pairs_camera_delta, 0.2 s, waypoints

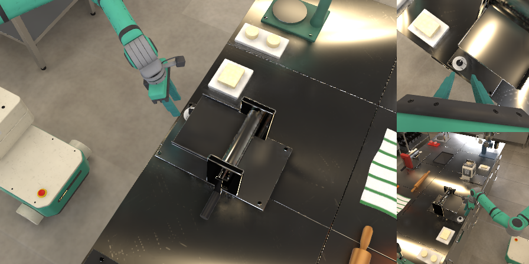R -73 -87 1279, 29 46 84, -1 88 -48, 50. Camera 1188, 0 -47 -88

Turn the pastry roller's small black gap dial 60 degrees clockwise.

position x=+13 y=-8 z=+12 rotation rx=+0.1 ry=+0.5 rz=-1.4
